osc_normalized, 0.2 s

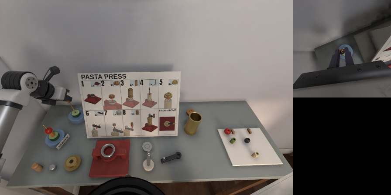R 778 158 967, 45 -24 -86, -47 -88 0, 16. Base. Camera 245 -28 1437, 64 -24 -73, -35 -94 0

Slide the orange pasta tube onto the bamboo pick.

[0.000, 0.000, -0.025, 0.000, 0.000, 0.000, 0.76, 0.000, 0.000, 0.000]
